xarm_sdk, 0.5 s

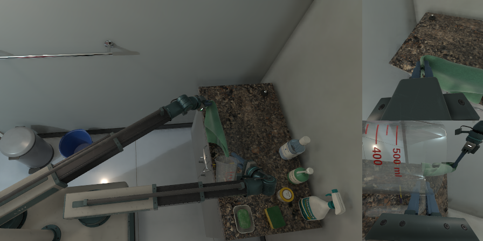R 225 -822 992, 73 27 -63, 68 -17 72, 11. L 544 -753 988, 35 -68 -65, -89 -46 0, 9. Camera -75 -443 2075, 43 -12 -90, -11 -99 7
right.set_servo_cartesian([225.3, -821.8, 992.4, 131.1, -17.8, 95.4])
right.set_gripper_position(122)
left.set_servo_cartesian([544.1, -753.0, 987.7, 179.7, -49.6, -62.5])
left.set_gripper_position(93)

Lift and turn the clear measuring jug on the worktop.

right.set_servo_cartesian([224.6, -821.5, 992.3, 131.2, -17.9, 95.4])
right.set_gripper_position(0)
left.set_servo_cartesian([548.5, -752.2, 989.2, 180.2, -49.7, -62.3])
left.set_gripper_position(45)
